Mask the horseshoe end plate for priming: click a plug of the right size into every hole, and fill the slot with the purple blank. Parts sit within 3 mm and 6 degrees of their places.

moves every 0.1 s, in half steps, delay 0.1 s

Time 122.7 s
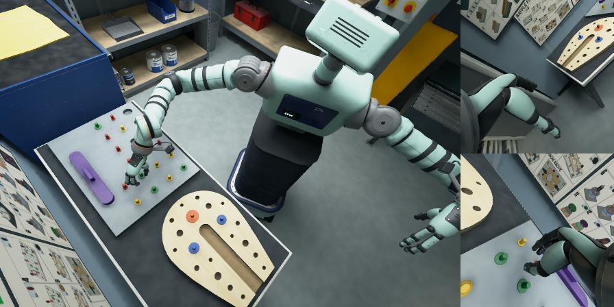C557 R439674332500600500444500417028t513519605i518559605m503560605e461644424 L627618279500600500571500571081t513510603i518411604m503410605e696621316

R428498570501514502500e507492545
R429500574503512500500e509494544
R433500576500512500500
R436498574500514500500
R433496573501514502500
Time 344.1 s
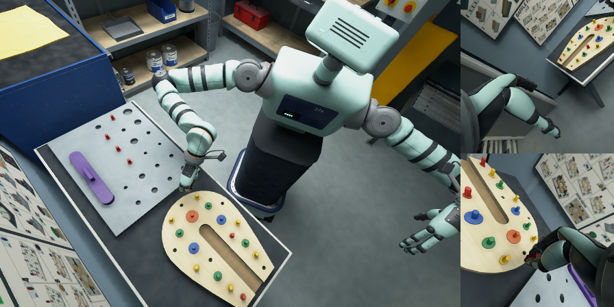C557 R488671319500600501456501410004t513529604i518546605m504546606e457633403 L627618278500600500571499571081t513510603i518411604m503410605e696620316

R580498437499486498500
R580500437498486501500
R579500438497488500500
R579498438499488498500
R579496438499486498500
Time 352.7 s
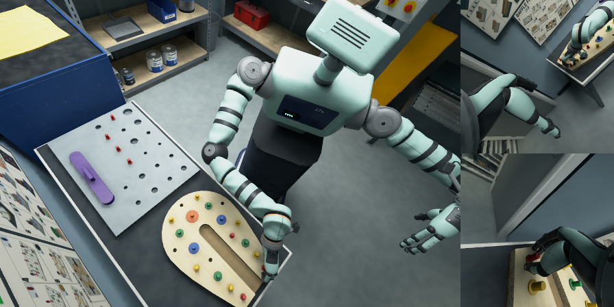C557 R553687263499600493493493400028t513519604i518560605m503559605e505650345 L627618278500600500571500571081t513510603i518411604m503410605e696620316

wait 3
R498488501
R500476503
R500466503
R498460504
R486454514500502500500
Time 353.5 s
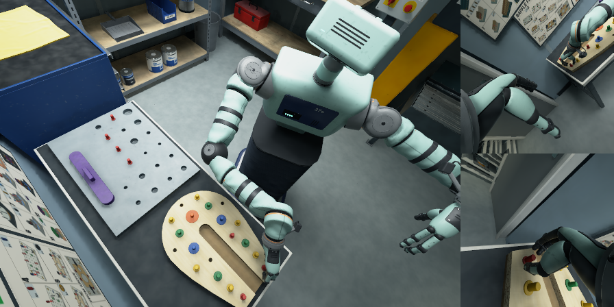C557 R553683263499600493493493400028t513519604i518560605m503559605e505648345 L627618278500600500571500571081t513510603i518411604m503410605e696620316

R469454525500504500500
R447466536502508499500e452492520
R432480546502510499500e441498531
R422488556502510499500e435504544
R416494561503512500500
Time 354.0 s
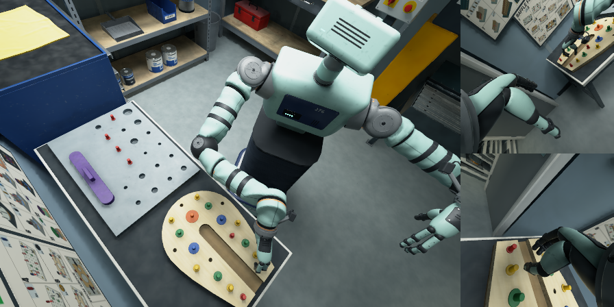C557 R543674270500600493488493401028t513519604i518560605m503559605e494646349 L627618278500600500571500571081t513510603i518411604m503410605e696620316

R416496561503512500500
R417498560503512500500
R417498560503514500500
R416498558502514499500
R415500557503512498500
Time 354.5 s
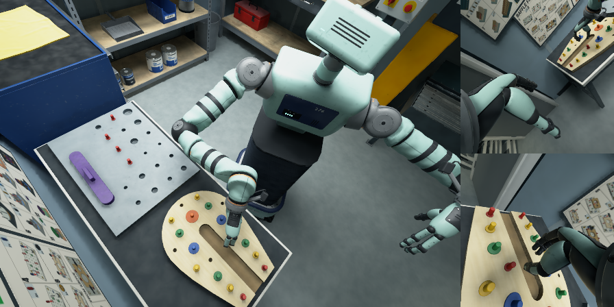C557 R520673286499600494477494403028t513519604i518560605m503559605e477647366 L627618278500600500571500571081t513510603i518411604m503410605e696620316

R416500556503512500500
R416498556503512500500
R418498554503512500500
R418500554503512500500
R418502554503512500500
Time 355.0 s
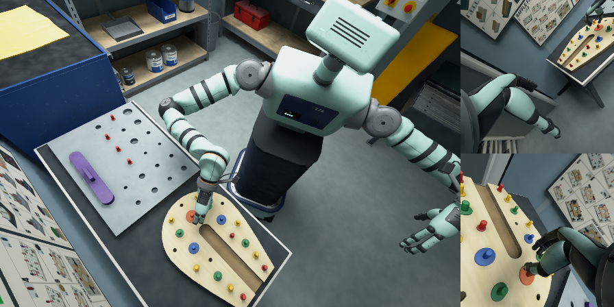C557 R497673301499600496466496406028t513519604i518560605m503559605e463643386 L627618278500600500571500571081t513510603i518411604m503410605e696620316

R418502554502514499500
R416500556502514499500
R419500559503512500500
R419500562503512500500
R420500560501512502500
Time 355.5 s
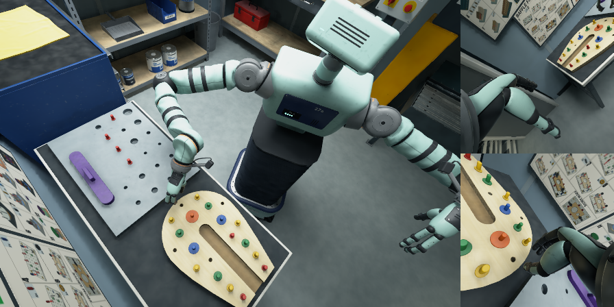C557 R474674316500600497455498411028t513519604i518560605m503559605e456633408 L627618278500600500571500571081t513510603i518411604m503410605e696620316

R422498556501512502500
R424496555502512499500
R424492555502512499500
R421492557503514500500
R419494559503514500500e516404518
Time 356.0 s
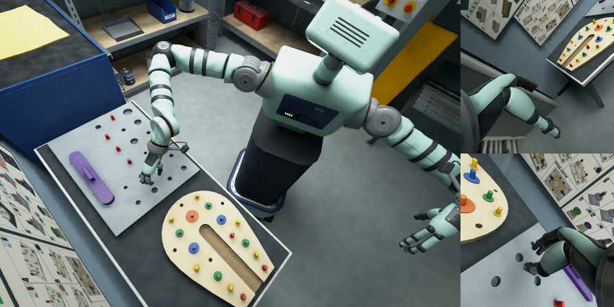C557 R452674332500600498445499416028t513519604i518560605m503559605e456615425 L627618278500600500571500571081t513510603i518411604m503410605e696620316

R419496556501512502500e520400500
R424498552501512502500e520416484
R430502553502512499500e518442484
R437508549500510500500e510472490
R451518538501506502500e497506502
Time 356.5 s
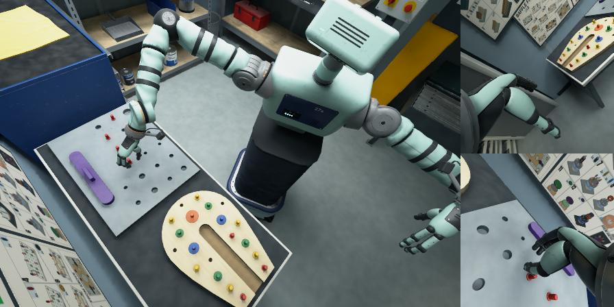C557 R431675347501600500436501423028t513519604i518560605m503559605e462590424 L627618278500600500571500571081t513510603i518411604m503410605e696620316

R467526526500504500500
R484526518500504500500
R496520511
R502508506
hold
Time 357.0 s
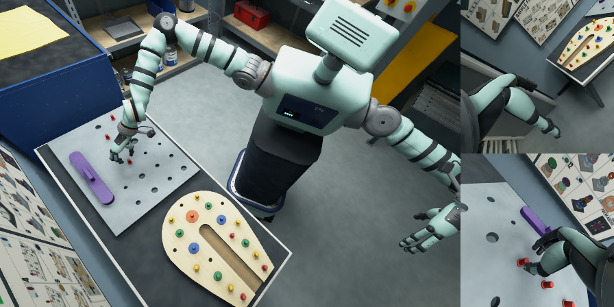C557 R422682353501600500433501426028t513519604i518560605m503559605e460595426 L627618279500600500571500571081t513510603i518411604m503410605e696620316

hold
hold
hold
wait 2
R505496503
hold
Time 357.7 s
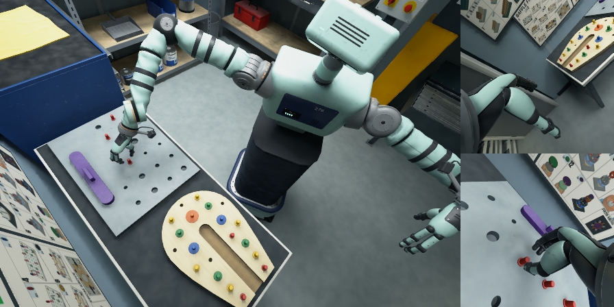C557 R423682353500600500433501426028t513519604i518560605m503559605e460596427 L627618278500600500571500571081t513510603i518411604m503410605e696620316

hold
hold
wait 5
R502502503
R501506502
R501510502e495524507
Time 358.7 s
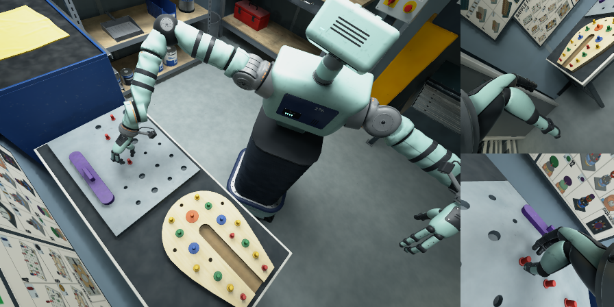C557 R423683353500600500433501426028t513519604i518560605m503559605e460596427 L627618278500600500571500571081t513510603i518411604m503410605e696620316

R501512504e495524507
R502514503
R502512503
R502508503
R502504503
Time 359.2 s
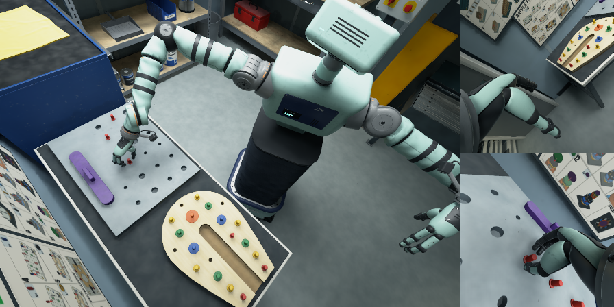C557 R423687353501600500433501426028t513519604i518560605m503559605e459602429 L627618278500600500571500571081t513510603i518411604m503410605e696620316

hold
hold
Rt500503500i500499500m500497500
Rt500506500i500497500m500495500
Rm500495500
Rt500505500i500496500m500495500
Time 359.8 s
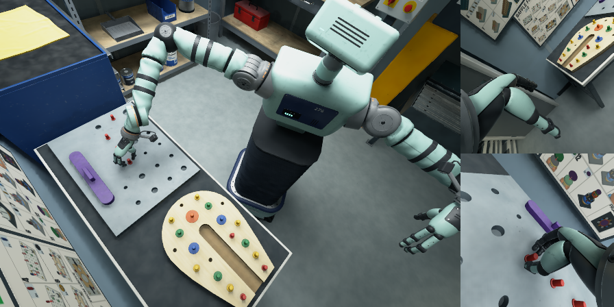C557 R423688353500600500433501426022t513523604i518558605m503556605e458604429 L627618278500600500571500571081t513510603i518411604m503410605e696620316

Rt500504500i500497500m500495500
Rt499504500i500496500m500495500
Rt499504500i500496500m500495500
Rt500504500m500495500
Rt500504500i500496500m500495500
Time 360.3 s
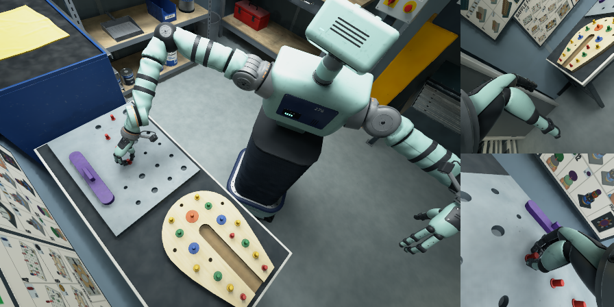C557 R423688353500600500433501426009t513529605i518553605m503549605e458604429 L627618278500600500571500571081t513510603i518411604m503410605e696620316

Rt500499500i500496501m500494500
Rt500499500m500500499
Ri500495500m500501499
Rt500504499i500497499m500498499
Rt501509498i499496498m500496499
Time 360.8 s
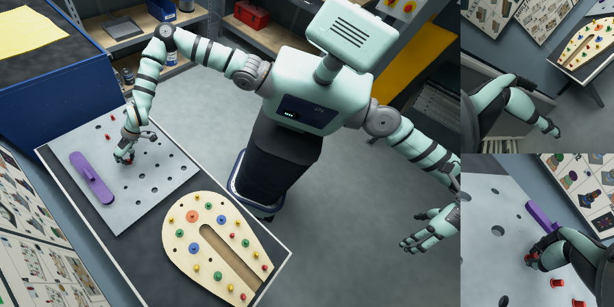C557 R423688353500600500433501426007t513528605i518549606m503546605e458604429 L627618278500600500571500571081t513510603i518411604m503410605e696620316

Rt501508498i499498499
Ri499497499
R501490502i500495498
R501484502t500506498
R501480502
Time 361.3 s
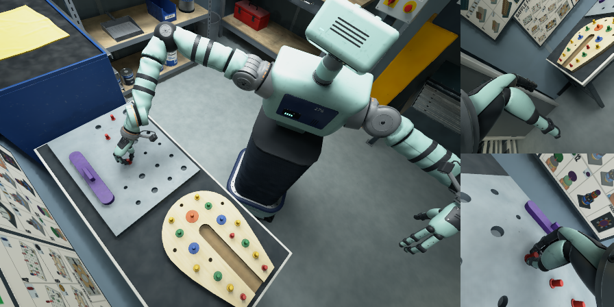C557 R423687353500600500433501426004t513530605i518549605m503544605e459602429 L627618278500600500571500571081t513510603i518411604m503410605e696620316

R500476503
R501470504
R504462502
R512454496500498500500
R523446484500496500500
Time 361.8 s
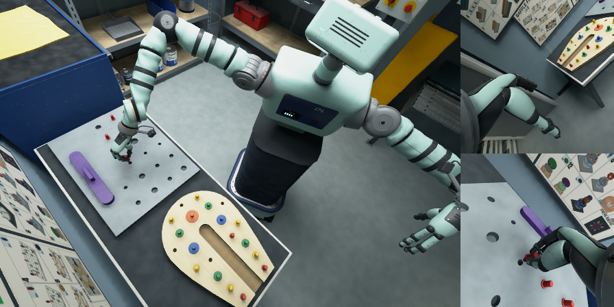C557 R423680353500600500433500426004t513530604i518549605m503544605e461593425 L627618278500600500571500571081t513510603i518411604m503410605e696620316

R540452466500494500500
R554468450500490500500
R561484445500490500500e465610540
R562494443500490500500t501508497m500498499e460658539
R569496438499486498500t501509497i499494498m500497499
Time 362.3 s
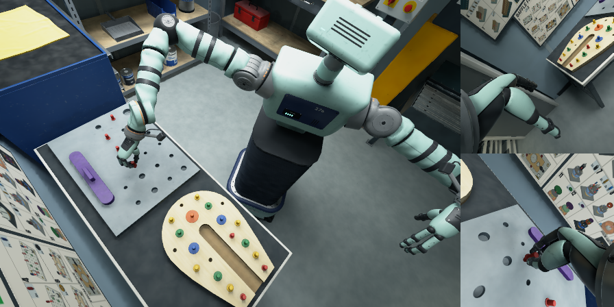C557 R437671339500600501439500421003t513530604i518549605m503544605e458604428 L627618278500600500571500571081t513510603i518411604m503410605e696620316

R575494436500486500500
R574492432500486500500t501508498
R573492427497486500500
R574494429498486501500
R574498432500488500500
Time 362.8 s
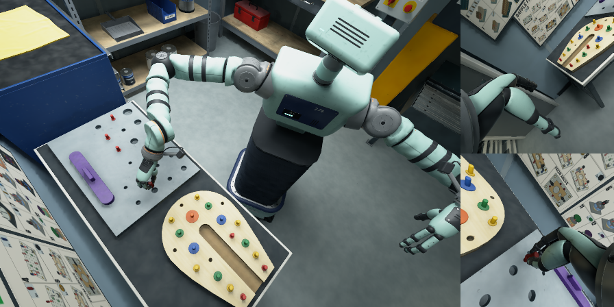C557 R457671319500600501450500413002t513531604i518549605m503542605e455626413 L627618278500600500571500571081t513510603i518411604m503410605e696620316

R574498432499488498500
R574498429499486498500
R571496429498486501500
R568494431498488501500
R569494433499488498500
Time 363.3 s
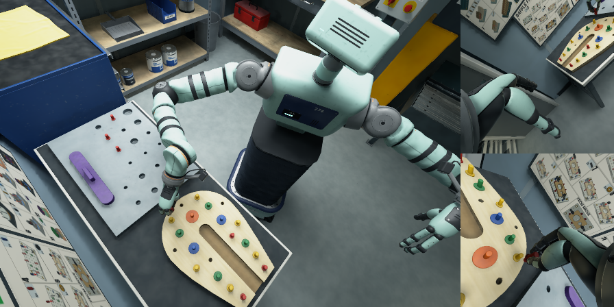C557 R477671299500600501461501408002t513531604i518549605m503542604e460637390 L627618278500600500571500571081t513510603i518411604m503410605e696620316

R572496433499486498500
R572500430498486501500
R573502427497488500500
R571502432497488500500
R567502437497488500500
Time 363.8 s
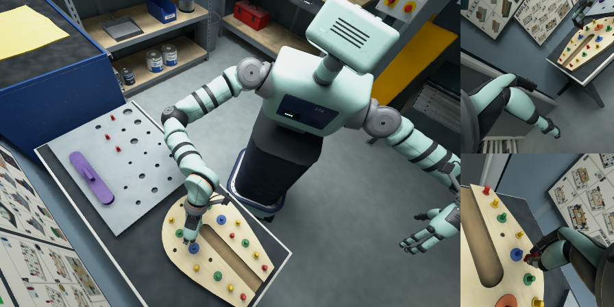C557 R497671279500600501473501404002t513531604i518549605m503542604e472641367 L627618278500600500571500571081t513510603i518411604m503410605e696620316

R558510447499488498500
R545520457499490498500
R527530473498494501500
R513536487
R503532498t500506498m501500500
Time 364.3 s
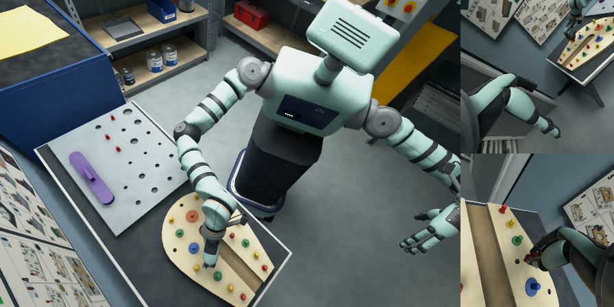C557 R508677268500600501480501402002t513531604i518549605m503542604e481643358 L627618278500600500571500571081t513510603i518411604m503410605e696620316

R500522503t500505498i500495498
R500510503
hold
hold
hold
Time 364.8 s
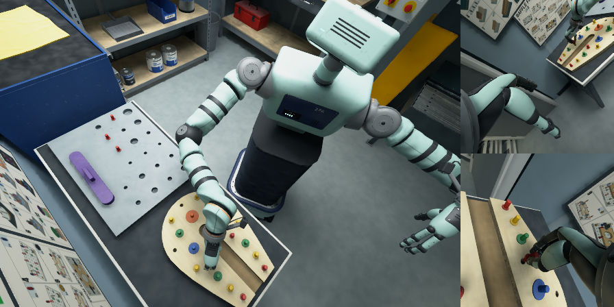C557 R508682268500600500480500402003t513531604i518549605m504543605e482646358 L627618278500600500571500571081t513510603i518411604m503410605e696620316

hold
hold
R497498502
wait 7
R499498506496500501500
R499500508493500501500
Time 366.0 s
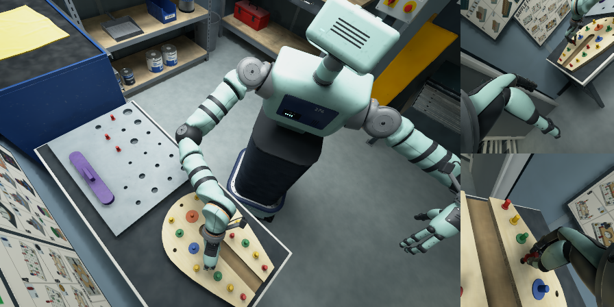C557 R508682268500600499480499402003t513531604i518549605m504543605e482647359 L627618278500600500571500571081t513510603i518411604m503410605e696620316

R499502506
R498504501497500500500
R500508500
R500510500
R498510501
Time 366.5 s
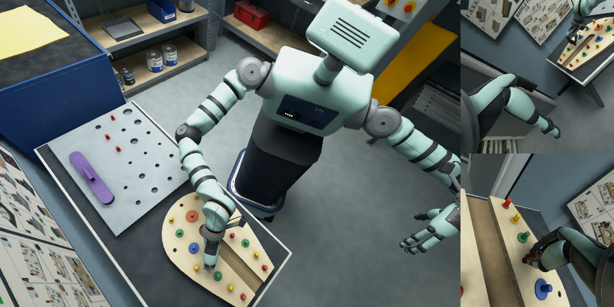C557 R508684268500600497480497402003t513531604i518549605m504543605e482648360 L627618278500600500571500571081t513510603i518411604m503410605e696620316

R500510503
R500508503
R500504503
hold
hold
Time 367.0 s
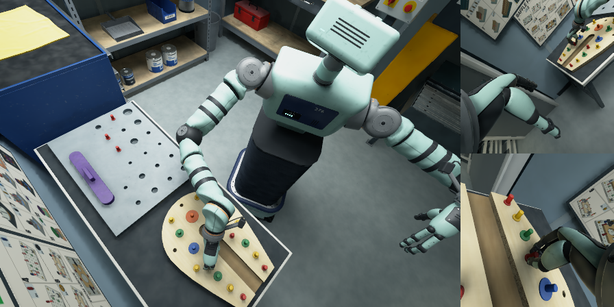C557 R508687268500600497480497402003t513531604i518549605m504543605e482649360 L627618278500600500571500571081t513510603i518411604m503410605e696620316

hold
hold
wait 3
R500500503
R500504503
R500506503
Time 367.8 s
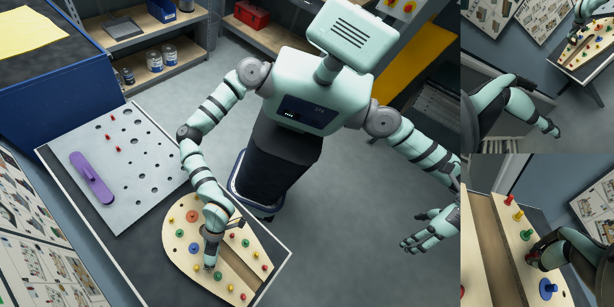C557 R508687268500600497480497402003t513531604i518549605m504542605e482649360 L627618278500600500571500571081t513510603i518411604m503410605e696620316

R500508503t501507498i499495499m500499499
Rt501508498
Ri499494498
Rm500499500
hold
Rt502508498
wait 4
R501500502
R501496502
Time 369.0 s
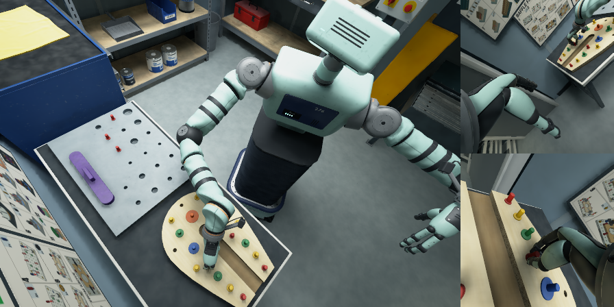C557 R508688268499600496480496402002t513531604i518549605m504541604e482650361 L627618278500600500571500571081t513510603i518411604m503410605e696620316

R500494503
R500492503
Rt501507498
Rt501506498i500495499m500500501
Rm499500500
Rt501507497i499494498m500499499
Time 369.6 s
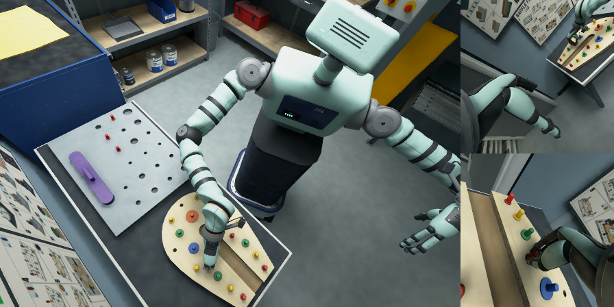C557 R508687268500600497480497402002t513530604i518549606m503542604e482650361 L627618278500600500571500571081t513510603i518411604m503410605e696620316

Rt501508498i499493498
hold
hold
Rm500499500
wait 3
Rt501507498i499494498
Rt500503499i500498499m500499500
Rt500499500i500501500m500501500
Rt500499500i500501500m500502500
Rt500498500i500502500m500503500
Rt500498500i500502500m500503500
Rt500495500i500505500m500507500
Rt500491500i500509500m500513500
Rm500517500
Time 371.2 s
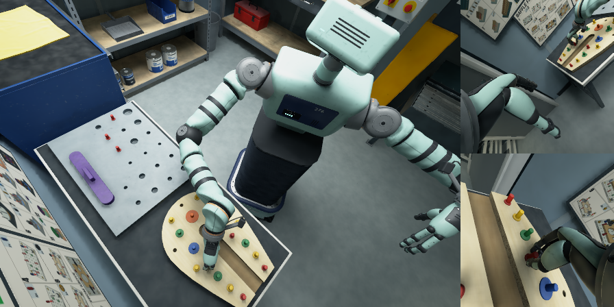C557 R508687268500600497480497402010t512527605i518553606m503546605e482650361 L627618278500600500571500571081t513510603i518411604m503410605e696620316

Ri500504499m500511500
R500496503m500504500
hold
hold
hold
R500488503
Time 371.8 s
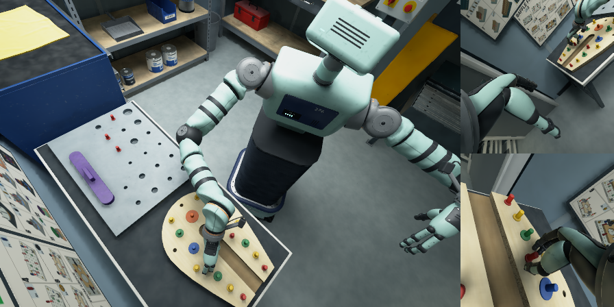C557 R508687268500600497480497402028t512519605i518560605m503560605e482650361 L627618278500600500571500571081t513510603i518411604m503410605e696620316

R501478502
R498468501
R497460505
R485454517500502500500
R469454529500504500500
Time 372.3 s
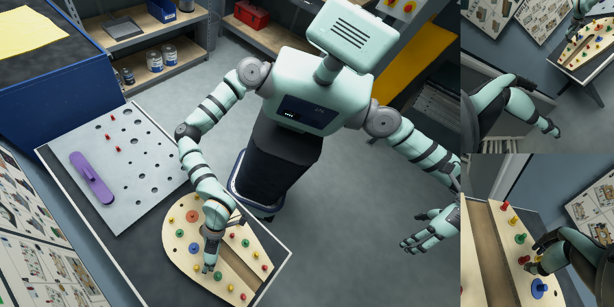C557 R507680269500600497480496402028t512519605i518560605m503560605e481647360 L627618278500600500571500571081t513510603i518411604m503410605e696620316

R452464548500508500500
R437480562502512499500
R429490571502512499500
R428498577503512500500
R430500576503514500500
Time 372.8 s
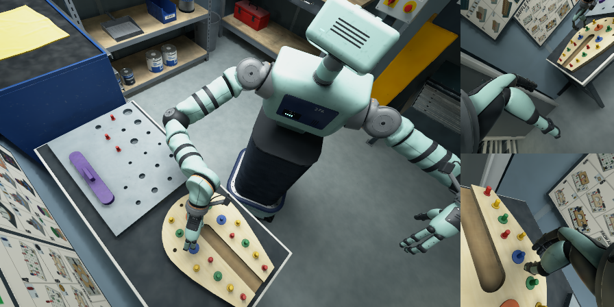C557 R492673284499600497471496404028t512519605i518560605m503560605e470644373 L627618278500600500571500571081t513510603i518411604m503410605e696620316

R430498573502514499500
R427498573502512499500
R424496572502514499500
R423496573503514500500
R426494574503512500500
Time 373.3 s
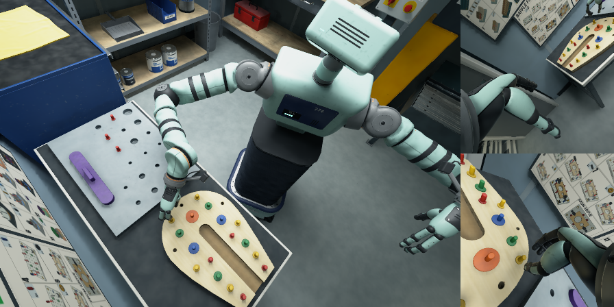C557 R470673306499600498458498409028t512519605i518560605m503560605e458636399 L627618278500600500571500571081t513510603i518411604m503410605e696620316

R429496571502512499500
R429500571502514499500
R432500572503514500500
R434500572501514502500
R432498572500514500500
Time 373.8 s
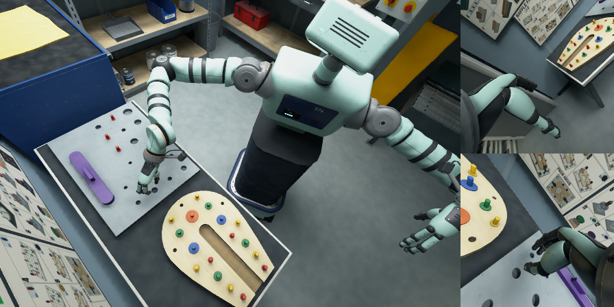C557 R452673323500600499448499414028t512519605i518560605m503560605e455626416 L627618278500600500571500571081t513510603i518411604m503410605e696620316

R427496573502512499500
R430498573503512500500
R433500573503514500500e520394512
R433500570503514500500e529366475
R435498569500512500500e533382458
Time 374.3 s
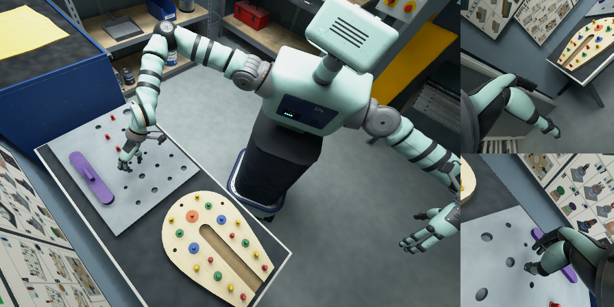C557 R431674345500600500437500422028t512519605i518560605m503560605e461593425 L627618279500600500571500571081t513510603i518411604m503410605e696620316

R434492572500514500500
R430492573500514500500
R435500566503512500500
R441508557503510500500
R455520546500508500500
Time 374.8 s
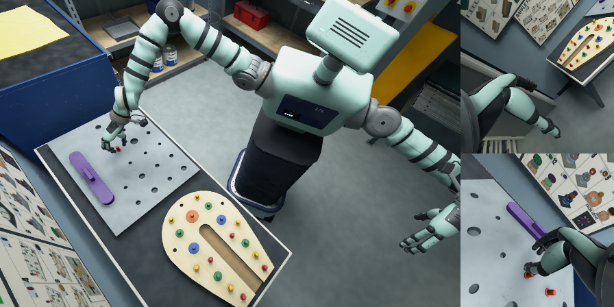C557 R414675361500600500429500429028t512519605i518560605m503560605e465582421 L627618278500600500571500571081t513510603i518411604m503410605e696620316

R469528532500506500500
R482526516
R492518506
R498508504
hold
